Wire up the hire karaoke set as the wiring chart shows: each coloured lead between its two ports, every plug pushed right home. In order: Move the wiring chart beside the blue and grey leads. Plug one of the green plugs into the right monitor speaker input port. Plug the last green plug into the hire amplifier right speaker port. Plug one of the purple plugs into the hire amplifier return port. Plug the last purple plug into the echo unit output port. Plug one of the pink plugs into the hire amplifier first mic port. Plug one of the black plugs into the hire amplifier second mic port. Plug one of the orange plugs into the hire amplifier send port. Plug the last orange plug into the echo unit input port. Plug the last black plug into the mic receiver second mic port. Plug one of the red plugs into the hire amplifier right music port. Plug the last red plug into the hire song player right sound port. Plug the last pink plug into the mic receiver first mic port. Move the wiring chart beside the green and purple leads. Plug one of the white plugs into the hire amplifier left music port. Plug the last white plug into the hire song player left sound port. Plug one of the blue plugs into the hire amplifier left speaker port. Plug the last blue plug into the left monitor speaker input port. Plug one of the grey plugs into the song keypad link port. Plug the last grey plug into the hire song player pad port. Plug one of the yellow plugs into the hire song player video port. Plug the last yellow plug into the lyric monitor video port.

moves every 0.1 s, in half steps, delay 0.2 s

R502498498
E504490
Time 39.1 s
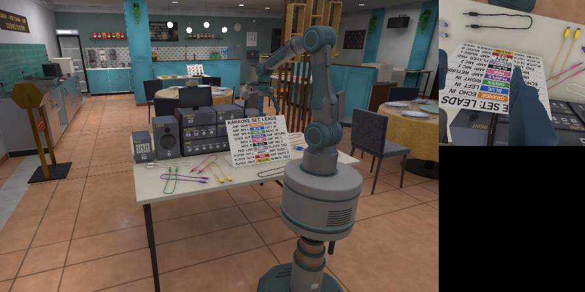C521 R562598627500600500402500480090e606496551

E514465
E527433
E537406
E541396
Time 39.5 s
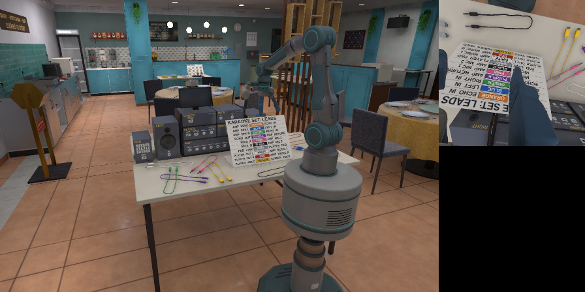C521 R562598627500600500402500480090e606496551

E536408
E524438
hold
hold
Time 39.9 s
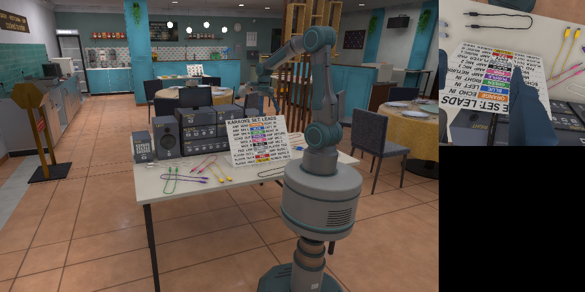C521 R562598627500600500402500480090e606496551

hold
hold
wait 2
E500501
E496514
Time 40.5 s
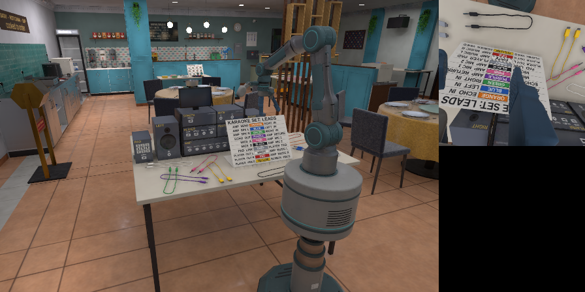C521 R562598627500600500402500480090e606496551

E489539
E479572
E470605
E462631
E457648
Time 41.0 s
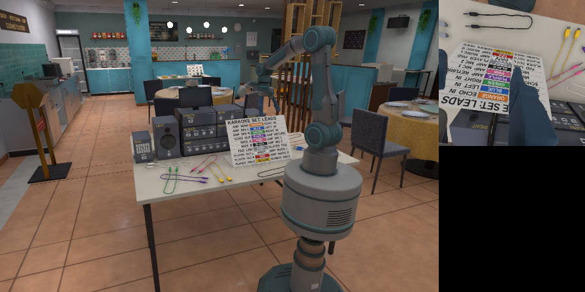C521 R562598627500600500402500480090e606496551

E456652
E458644
E464625
E472595
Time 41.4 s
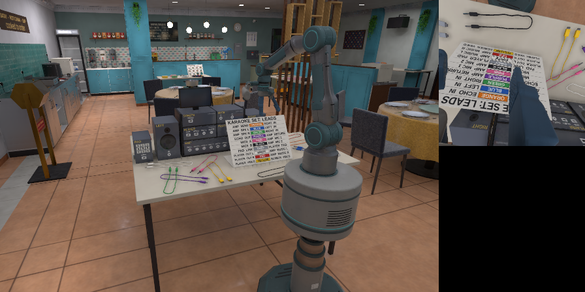C521 R562598627500600500402500480090e606496551

E483559
hold
hold
hold
